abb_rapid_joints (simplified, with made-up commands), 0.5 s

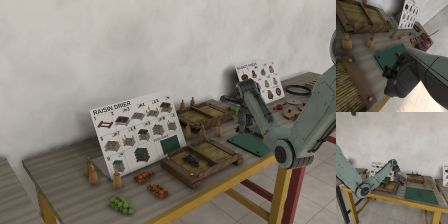R joints 10 17 98 -21 -93 35, 614 -155 117, -12 6 -99, 61 -78 -12, 20, tips 22 28 129, 23 82 130, 8 52 82, -13 50 73. Torso joints 679. Base. Camera -356 730 782, 81 -41 -41, -45 -89 1
MoveAbsJ [10.3,16.7,97.7,-21.3,-92.6,35.1], v10, fine, tool0;
g_MoveTo 19.6;
Set_thumb [22.1,28.4,128.7];
Set_index [22.8,81.8,130.4];
Set_middle [8.1,52.5,81.5];
Set_ring [-13.5,50.1,72.8];
Set_torso [678.6];
Set_base [0.0,0.0,0.0];

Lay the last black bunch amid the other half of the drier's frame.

MoveAbsJ [-0.2,20.2,90.6,-29.0,-102.0,59.7], v200, fine, tool0;
g_MoveTo 15.9;
Set_thumb [23.1,30.4,128.7];
Set_index [23.8,77.8,129.4];
Set_middle [8.2,52.5,81.2];
Set_ring [-13.5,50.1,71.3];
